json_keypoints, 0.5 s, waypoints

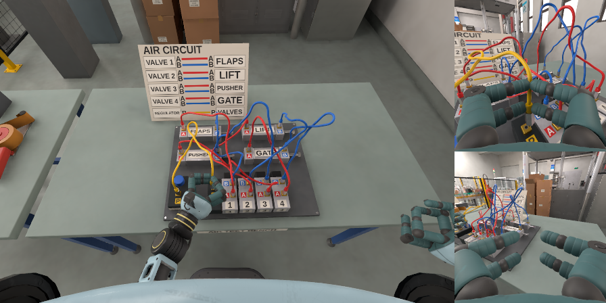R 285 -427 1057, 89 45 -10, 45 -89 -1, 26, tips 19 -21 109, 19 21 109, -19 21 109, -19 -21 109. L 403 35 971, 88 -48 -1, -48 -88 0, 0, tips 19 7 108, 19 -8 109, -19 -12 108, -19 9 106. Base. Head 0 57. Camera 121 -3 1540, 54 0 -84, 0 -100 0
{"right": {"points": [178.1, -481.0, 1068.2, 274.5, -406.8, 1056.7, 295.1, -447.7, 1056.5], "thumb": [18.6, -21.1, 109.1], "index": [18.6, 20.8, 109.2], "middle": [-18.6, 21.5, 109.2], "ring": [-18.6, -21.3, 109.1]}, "left": {"points": [297.5, 92.2, 971.5, 398.2, 26.2, 970.6, 407.8, 43.8, 970.6], "thumb": [18.6, 6.9, 108.4], "index": [18.6, -7.9, 108.8], "middle": [-18.6, -12.2, 107.8], "ring": [-18.6, 8.9, 106.1]}, "base": [0.0, 0.0, 0.000], "head": [0.000, 0.997]}

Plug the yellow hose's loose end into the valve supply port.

{"right": {"points": [178.2, -479.9, 1068.4, 274.6, -405.7, 1057.2, 295.1, -446.5, 1057.0], "index": [18.6, 20.1, 108.8], "middle": [-18.6, 21.3, 109.1], "ring": [-18.6, -21.4, 109.1]}, "left": {"points": [317.7, 88.2, 958.3, 418.2, 22.2, 952.7, 427.8, 39.8, 952.6], "thumb": [18.6, -1.9, 101.8], "index": [18.6, 5.5, 98.0], "middle": [-18.6, -0.6, 99.0], "ring": [-18.6, -0.3, 99.7]}, "base": [0.0, 0.1, 0.000], "head": [-0.002, 0.996]}
